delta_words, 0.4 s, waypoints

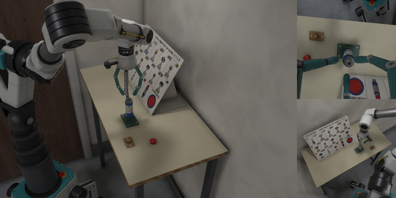R -82 724 963, 0 100 0, 3 0 100, 40, tips 0 -26 199, 23 13 199, -23 13 199. Base. Camera 875, 0 61 79, 100 0 0

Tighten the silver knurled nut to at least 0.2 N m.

R left 2 down 6 away 5 ccw 43 open 1t500500500i500500500m500500500 B500500500
